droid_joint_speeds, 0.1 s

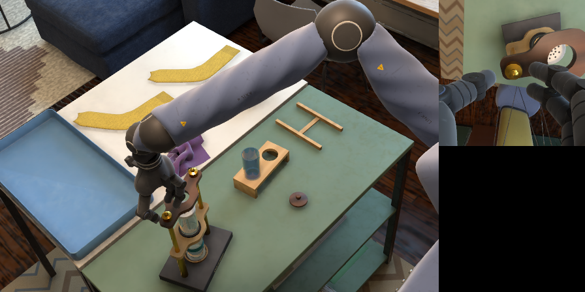R joints 135 -16 -125 82 -45 49 -91, 679 330 364, 0 1 -100, 28 -96 0, 41, tips 0 -32 177, 15 31 178, -15 31 178. Torso joints 678. Camera -234 614 1576, 60 -31 -73, -56 -82 -11

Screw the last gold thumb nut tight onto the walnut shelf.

[-0.05, 0.00, 0.01, 0.01, -0.03, -0.06, -0.66, 0.73, 0.000, 0.000, 0.000, 0.000, 0.000, 0.000, 0.000, 0.000, 0.000, 0.006]
